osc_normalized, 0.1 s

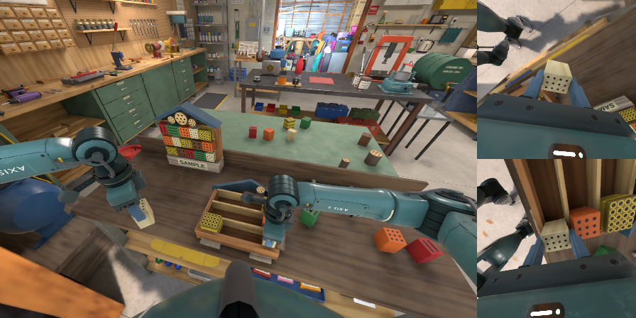R 357 -95 88, 5 0 -100, 96 -26 5, 47. L 377 271 190, 1 0 -100, 86 50 0, 47. Base. Head 0 40. Camera 115 0 585, 77 0 -64, 0 -100 0

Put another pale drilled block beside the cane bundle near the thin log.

[0.001, 0.000, -0.015, 0.002, 0.015, 0.000, 0.32, 0.000, 0.000, 0.000, 0.000, 0.000, 0.000, 0.32, 0.000, 0.000, 0.000, 0.000, 0.000]
